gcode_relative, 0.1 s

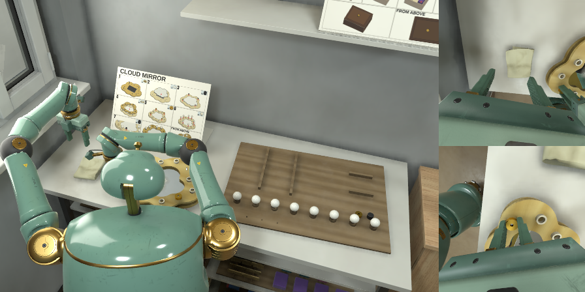R 525 112 53, 0 0 -100, 99 12 0, 23. L 675 270 141, 0 -1 -100, -46 -89 0, 70. Base. Camera -585 -162 1163, 76 -7 -65, -7 -100 2

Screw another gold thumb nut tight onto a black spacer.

T1 G91 G1 X0.1 Y0.0 Z0.0 A0.0 B0.2 C-11.2 S0.0
